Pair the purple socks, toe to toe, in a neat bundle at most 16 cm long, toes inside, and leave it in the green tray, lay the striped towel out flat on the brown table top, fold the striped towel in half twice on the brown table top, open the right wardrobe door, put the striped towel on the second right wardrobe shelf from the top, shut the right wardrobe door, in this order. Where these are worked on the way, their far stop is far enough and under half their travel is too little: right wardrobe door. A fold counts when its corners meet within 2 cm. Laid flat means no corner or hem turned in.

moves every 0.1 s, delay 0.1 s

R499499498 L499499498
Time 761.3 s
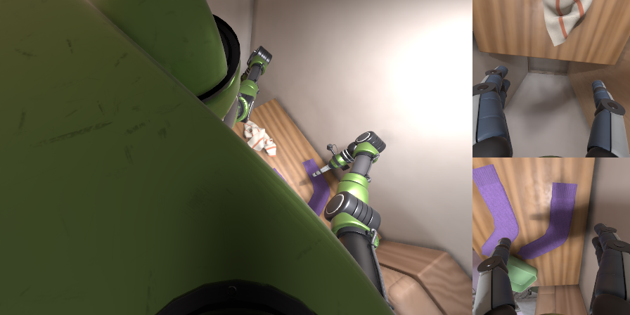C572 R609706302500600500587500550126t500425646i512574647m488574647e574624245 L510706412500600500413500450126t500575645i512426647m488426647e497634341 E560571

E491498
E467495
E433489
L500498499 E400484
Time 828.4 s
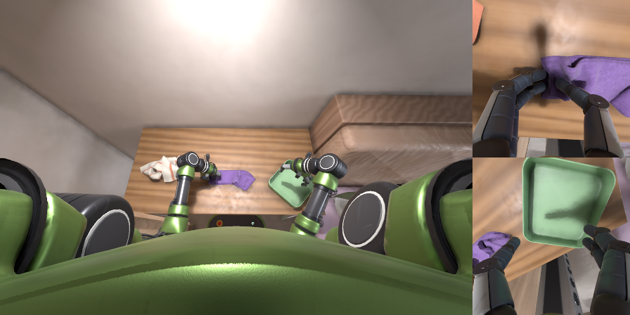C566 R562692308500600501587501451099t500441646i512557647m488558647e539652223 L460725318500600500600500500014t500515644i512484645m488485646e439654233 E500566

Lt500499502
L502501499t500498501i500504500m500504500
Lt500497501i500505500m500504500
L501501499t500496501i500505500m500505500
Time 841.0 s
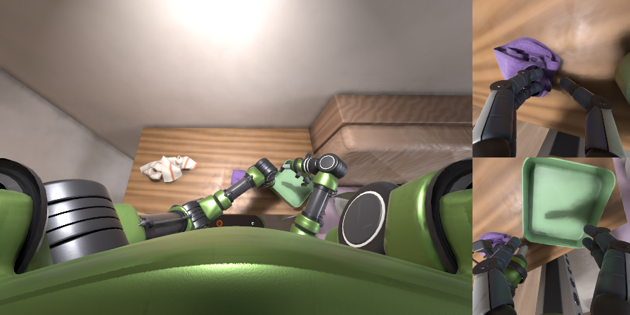C566 R562692308500600501587501451099t500441646i512557647m488558647e539652223 L519721308461591515584542466026t500522645i512479647m488479646e456653256 E500566

L505495497
L504492497500499497500
L504487497499499495500
L503481498498498493500
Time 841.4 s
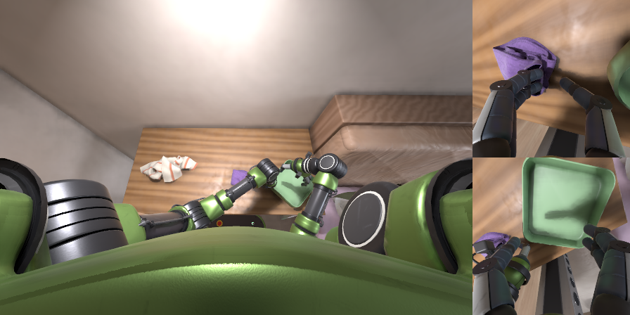C566 R562692308500600501587501451099t500441646i512557647m488558647e539652223 L521720307461591515584542466026t500522645i512479647m488479646e456653256 E500566

L502475499498498493500t500501500i500499500m500499500
L501472499498497492500
L498472500498496491500t500503500i500496500m500497500
L491472499498494490500t500503500i500497500
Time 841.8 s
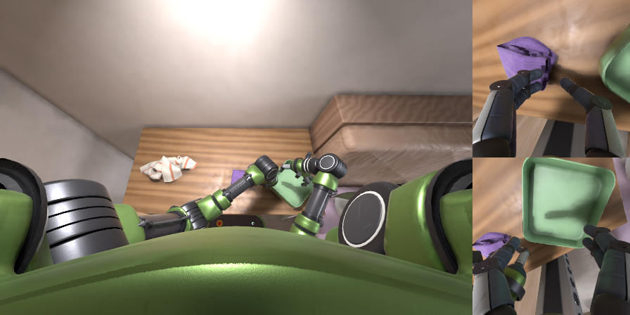C566 R562692308500600501587501451099t500441646i512557647m488558647e539652223 L522713307468594513588534467027t500523646i512478647m488478646e454653255 E500566

L483472499497493489500t500504500i500496500m500496500
L473473501497491489500t500504500i500496500m500496500
L467474503497491489500m500496500
L461477505497491489500t500504500i500496500m500496500
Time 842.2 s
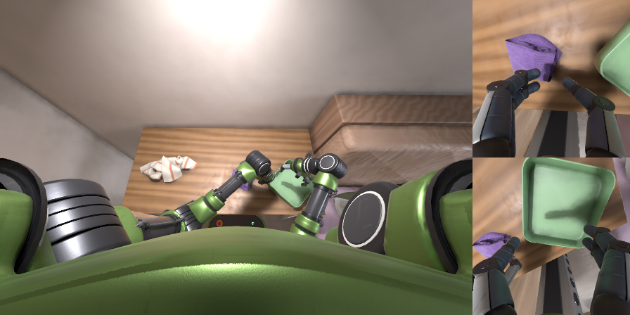C566 R562692308500600501587501451099t500441646i512557647m488558647e539652223 L518705307478597508593523473035t500527646i512474647m488475647e448654251 E500566

L458480506497491489500m500497500
L458485506498492491500
L460489506499493494500
L461491505499494496500
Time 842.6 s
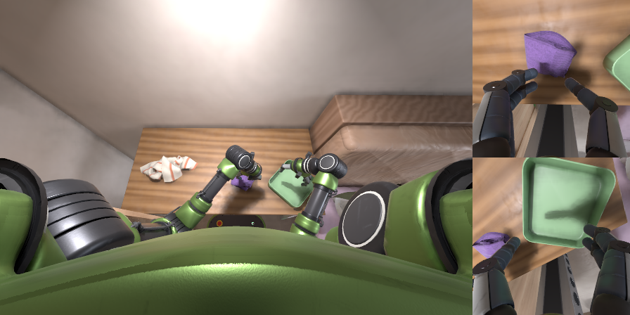C566 R562692308500600501587501451099t500441646i512557647m488558647e539652223 L506698309490599503598511481042t500530646i512471647m488471647e440655245 E500566

L462492505500494497500
L462492505500495498500
L462494505500495498500
L461495506499495498500
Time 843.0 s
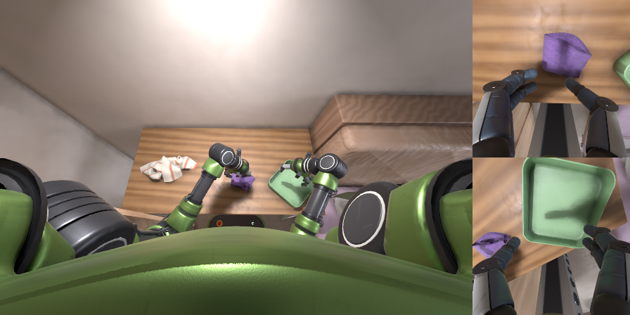C566 R562692308500600501587501451099t500441646i512557647m488558647e539652223 L494696311494600502599506488043t500531646i512471647m488470647e436655239 E500566

L460496507499495498500
L460497508499495498500
L460498508500495498500
L461499508500495498500
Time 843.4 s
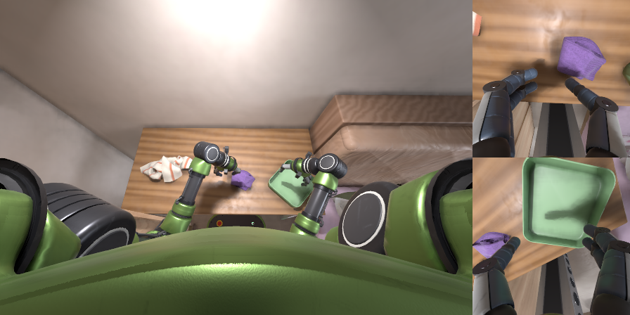C566 R562692308500600501587501451099t500441646i512557647m488558647e539652223 L482694313497600501600503493043t500531646i512471647m488470647e436654235 E500566

L463500507500495499500
L469499506499496499500
L476499504
L485499503500498500500
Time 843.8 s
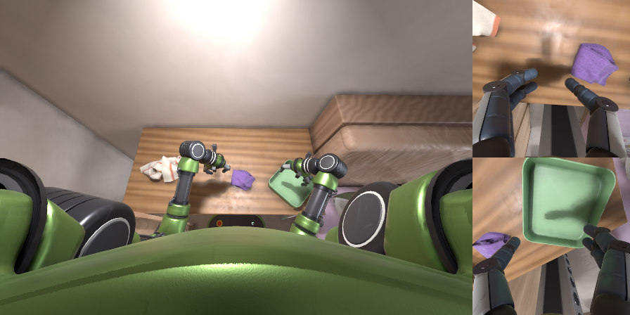C566 R562692308500600501587501451099t500441646i512557647m488558647e539652223 L471694316499600500600501498043t500531646i512471647m488470647e438654232 E500566

hold
hold
hold
hold
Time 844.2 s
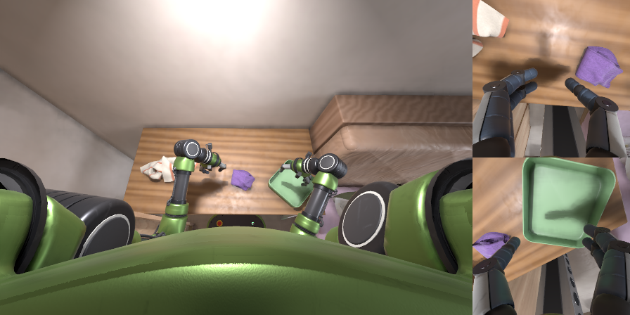C566 R562692308500600501587501451099t500441646i512557647m488558647e539652223 L467694317499600500600501500043t500531646i512471647m488470647e438654232 E500566

R493499500t500499500i500502500m500502500 L497499499
R484500502500499499500t500496500i500504500m500504500 L494499500
R473502502 L489499501
R464503502500498500500t500495500i500505500m500505500 L484498502
R456503502500497500500i500504500 L480497503
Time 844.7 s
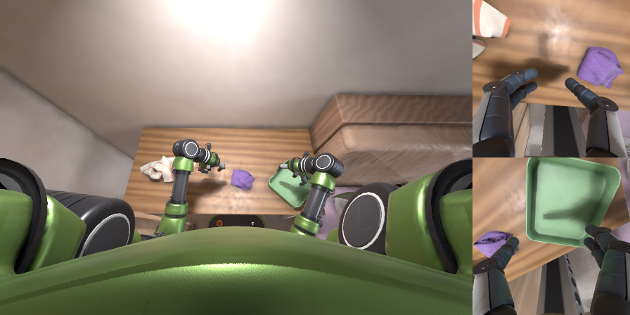C566 R559692308500600500587500451105t500438646i512560647m488561647e540651221 L466694317499600500600501500043t500531646i512471647m488470647e438654232 E500566

R450503502500497500500t500495500i500505500m500505500 L477497503
R448502502500496500500t500496500i500505500m500504500 L476497503
R447503503t500495500i500505500m500505500 L475497503
R446504503500496501500t500496500i500504500m500504500 L474497502
